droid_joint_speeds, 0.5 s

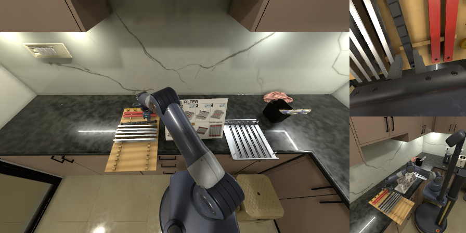R joints -35 70 48 0 61 -61, 566 353 62, 1 0 -100, 100 10 1, 26. Torso joints 575. Base. Head 0 52. Camera 17 155 786, 62 0 -78, 0 -100 0

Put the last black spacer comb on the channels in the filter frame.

[-0.02, 0.13, -0.10, 0.00, -0.03, 0.00, 0.76, 0.000, 0.000, 0.000, 0.000, 0.00, 0.00]
